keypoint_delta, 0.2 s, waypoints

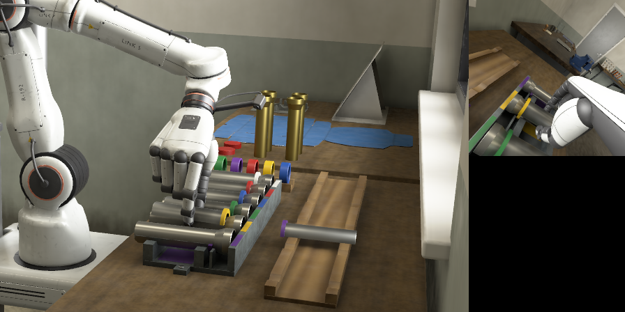R -57 435 1387, -1 100 -6, -22 -6 -97, 21, tips 22 38 177, 22 95 178, 10 64 89, -14 61 79, -31 59 72. Camera 495, 1 23 97, 100 -5 0

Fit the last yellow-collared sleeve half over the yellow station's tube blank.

R499504501497500485504501514t501515497i502486497m500500500r500500500l501500501
